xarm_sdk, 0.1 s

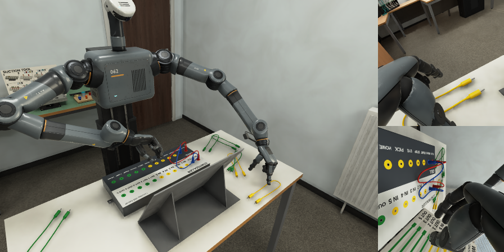R 384 -32 174, 70 25 -67, -34 94 0, 24, tips 17 26 123, 25 67 125, 6 67 125, -13 40 66. L 687 341 82, -2 -31 -95, -100 7 0, 69, tips 17 13 122, 29 -103 125, 6 -43 77, -13 -40 67. Base. Camera 1104 -448 763, -68 57 -46, 63 77 2
right.set_servo_cartesian([383.6, -31.8, 174.0, 180.0, 47.8, -160.4])
right.set_gripper_position(214)
right.move_thumb(16.9, 26.3, 123.5)
right.move_index(25.3, 67.1, 124.6)
right.move_middle(5.6, 66.8, 124.5)
right.move_ring(-13.1, 40.5, 66.4)
left.set_servo_cartesian([686.9, 340.7, 82.1, -179.8, -18.0, -93.9])
left.set_gripper_position(615)
left.move_thumb(17.2, 12.9, 121.9)
left.move_index(28.7, -102.9, 124.6)
left.move_middle(5.6, -43.3, 77.2)
left.move_ring(-13.1, -39.9, 66.7)
base.move(0.0, 0.0, 0.0)

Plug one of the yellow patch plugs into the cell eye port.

right.set_servo_cartesian([383.6, -31.8, 173.9, 180.0, 47.8, -160.4])
right.set_gripper_position(212)
right.move_thumb(17.1, 25.8, 123.3)
right.move_index(25.1, 68.0, 124.3)
right.move_middle(5.6, 67.3, 124.5)
right.move_ring(-13.2, 40.5, 66.5)
left.set_servo_cartesian([686.8, 338.7, 80.9, -179.8, -18.0, -93.9])
left.set_gripper_position(569)
left.move_thumb(17.2, 7.9, 123.9)
left.move_index(28.7, -98.9, 125.6)
left.move_middle(5.6, -43.9, 74.7)
left.move_ring(-13.2, -39.8, 66.7)
base.move(-0.1, 0.0, 0.0)
